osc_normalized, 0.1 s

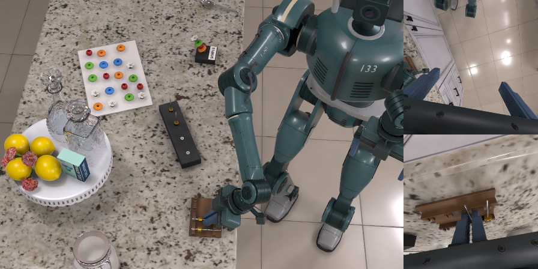R 630 -128 21, 28 -50 -82, 87 50 0, 6. L 434 207 353, 0 0 -100, 0 100 0, 110. Base. Camera 1266 259 1526, -48 -31 -83, -55 84 0

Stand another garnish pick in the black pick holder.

[0.000, 0.000, 0.000, 0.000, 0.000, 0.000, 1.00, 0.000, 0.000, 0.000, 0.000, 0.000, 0.000, -1.00, 0.000, 0.000, 0.000]
